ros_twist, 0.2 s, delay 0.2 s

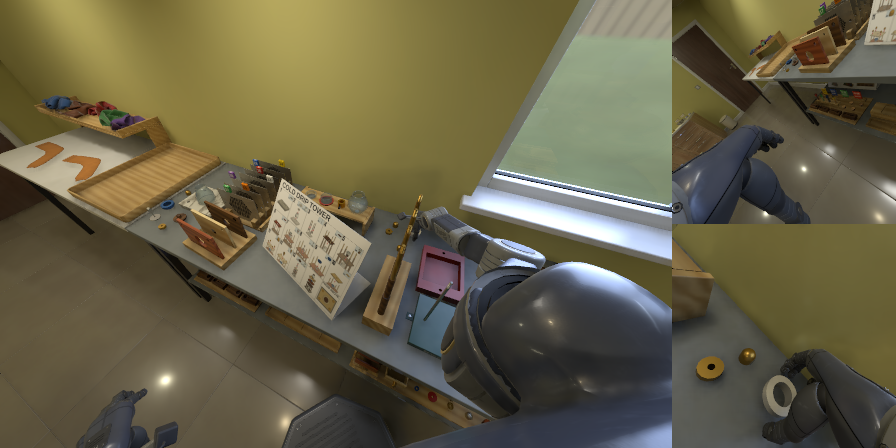R 546 -624 21, 6 -5 -100, 79 -60 8, 74, tips 15 3 125, 24 91 126, 6 91 125, -10 40 66, -21 40 59. L 297 296 126, 12 4 -99, -95 -28 -13, 96, tips 15 12 123, 21 -106 124, 4 -106 125, -13 -107 122, -28 -104 102. Base. Head -26 46. Camera 105 -37 732, 63 -30 -72, -44 -90 0

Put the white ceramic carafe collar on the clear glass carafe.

right_twist: {linear: {x: 0.000, y: 0.000, z: 0.000}, angular: {x: 0.00, y: 0.00, z: 0.00}}
right_gripper: {position: 0.064}
right_thumb: {thumb_x: 0.000, thumb_y: 0.008, thumb_z: 0.000}
right_index: {index_x: 0.000, index_y: -0.012, index_z: 0.000}
right_middle: {middle_x: 0.000, middle_y: -0.012, middle_z: 0.000}
right_ring: {ring_x: 0.000, ring_y: 0.000, ring_z: 0.000}
right_little: {little_x: 0.000, little_y: 0.000, little_z: 0.000}
left_twist: {linear: {x: 0.000, y: 0.000, z: 0.000}, angular: {x: 0.00, y: 0.00, z: 0.00}}
left_gripper: {position: 0.096}
left_thumb: {thumb_x: 0.000, thumb_y: 0.000, thumb_z: 0.000}
left_index: {index_x: 0.000, index_y: 0.000, index_z: 0.000}
left_middle: {middle_x: 0.000, middle_y: 0.000, middle_z: 0.000}
left_ring: {ring_x: 0.000, ring_y: 0.000, ring_z: 0.000}
left_little: {little_x: 0.000, little_y: 0.000, little_z: 0.000}
cmd_vel: {linear: {x: 0.000, y: 0.000}, angular: {z: 0.00}}
head: {pan: 0.00, tilt: 0.00}
